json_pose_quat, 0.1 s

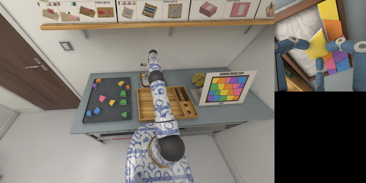R 740 -28 80, 12 0 -99, 64 -76 7, 36, tips 0 -32 134, 20 8 132, -22 11 133. Base. Camera 15 146 744, 61 -4 -79, -6 -100 0
{"arm": {"position": [0.740, -0.028, 0.080], "rotation": [0.019, 0.937, 0.343, 0.054], "gripper": 0.036, "thumb": [0.000, -0.032, 0.134], "index": [0.020, 0.008, 0.132], "middle": [-0.022, 0.011, 0.133]}, "base": [0.000, 0.000, 0.000]}

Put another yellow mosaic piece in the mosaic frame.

{"arm": {"position": [0.742, -0.029, 0.080], "rotation": [0.021, 0.938, 0.342, 0.058], "gripper": 0.021, "thumb": [0.000, -0.022, 0.129], "index": [0.016, 0.004, 0.130], "middle": [-0.016, 0.002, 0.128]}}
